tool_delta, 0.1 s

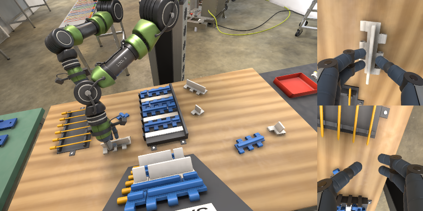R -367 454 478, -4 100 8, -45 -9 89, 27, tips 0 -22 145, 12 21 146, -12 21 146. L -235 521 265, -2 100 9, 22 9 -97, 16, tips 0 18 146, 12 -15 147, -12 -15 147. Base. Camera 576, -8 77 64, 100 10 0

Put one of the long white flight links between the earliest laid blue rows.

R500500500500500500499t500500500i500499499m500499499 L500501507500500500488t500493500i500506500m500506500 B500500500
